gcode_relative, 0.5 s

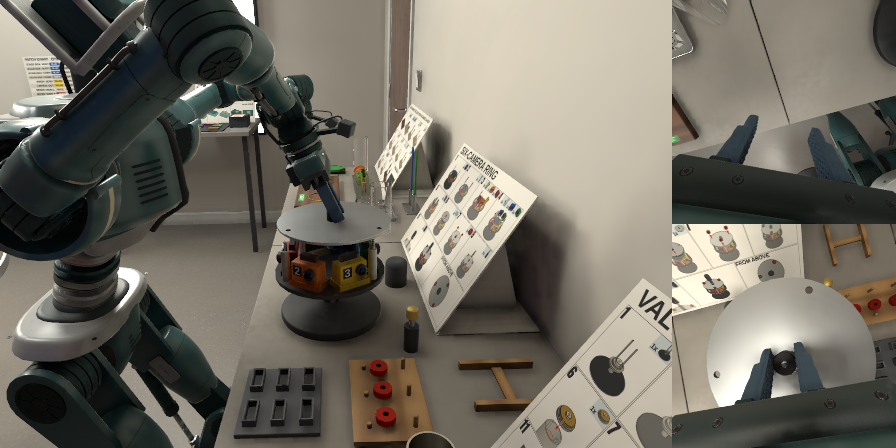R 432 -3 219, 41 -1 -91, -2 -100 0, 25. L 349 330 197, 0 0 -100, -51 -86 0, 62. Base. Camera 424 -774 505, 1 93 -37, 100 -2 -2

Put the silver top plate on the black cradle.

T1 G91 G1 X-7.8 Y7.1 Z-13.8 A0.0 B0.0 C0.0 S15.0
